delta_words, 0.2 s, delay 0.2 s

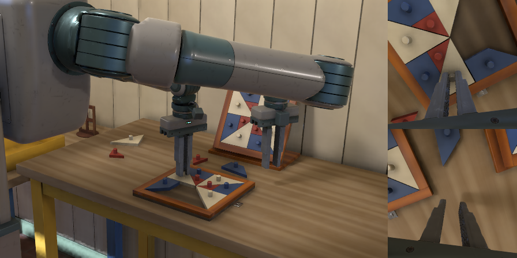R 232 532 1326, 0 100 0, 89 0 45, 26. L -16 568 1339, 0 100 0, -82 0 -58, 11. Base. Camera 1423, 1 31 95, 100 -3 0

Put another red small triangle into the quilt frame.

R right 0 L left 1 up 5 tipaway 0 open 15 B500500500
